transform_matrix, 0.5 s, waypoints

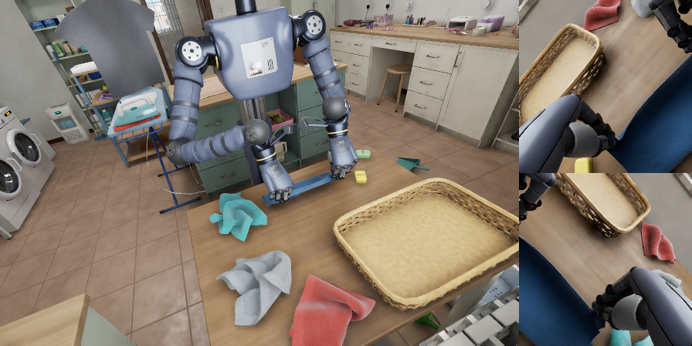R 480 -115 60, -21 -5 -98, 95 22 -21, 0, tips 16 45 124, 27 49 125, 5 46 126, -10 43 56, -22 42 51. L 474 85 59, -20 5 -98, -95 21 21, 0, tips 16 -40 126, 20 -50 126, 7 -47 126, -10 -43 56, -22 -42 51. Base. Camera 1017 -300 584, -78 19 -59, 34 93 -15
right matrix: -0.228 0.951 -0.207 0.480 0.974 0.222 -0.052 -0.115 -0.003 -0.213 -0.977 0.060; gripper: 0.000; thumb: 0.016 0.045 0.124; index: 0.027 0.049 0.125; middle: 0.005 0.046 0.126; ring: -0.010 0.043 0.056; little: -0.022 0.042 0.051
left matrix: -0.217 -0.955 -0.203 0.474 -0.976 0.211 0.050 0.085 -0.005 0.209 -0.978 0.059; gripper: 0.000; thumb: 0.016 -0.040 0.126; index: 0.020 -0.050 0.126; middle: 0.007 -0.047 0.126; ring: -0.010 -0.043 0.056; little: -0.022 -0.042 0.051
base: 0.000 0.000 0.000

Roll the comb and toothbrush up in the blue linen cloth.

right matrix: -0.230 0.876 -0.425 0.484 0.973 0.204 -0.105 -0.114 -0.005 -0.438 -0.899 0.020; thumb: 0.018 0.070 0.112; index: 0.020 0.036 0.119; middle: 0.005 0.034 0.118; ring: -0.011 0.043 0.056; little: -0.021 0.041 0.052
left matrix: -0.219 -0.880 -0.421 0.479 -0.976 0.197 0.095 0.085 -0.001 0.432 -0.902 0.021; thumb: 0.019 -0.071 0.113; index: 0.020 -0.035 0.119; middle: 0.004 -0.035 0.118; little: -0.021 -0.041 0.051
